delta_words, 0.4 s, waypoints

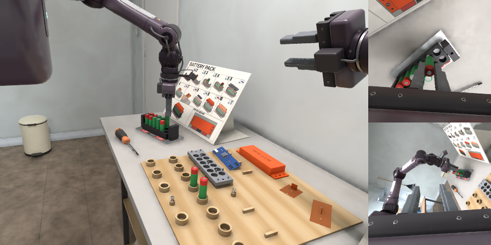R 207 21 492, -50 9 86, 41 90 15, 36. L -47 288 912, 0 100 0, 0 0 -100, 17. Base. Camera 389, 2 34 94, 100 -5 0

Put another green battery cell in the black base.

R right 0 L down 11 tipaway 0 close 17 B500500500
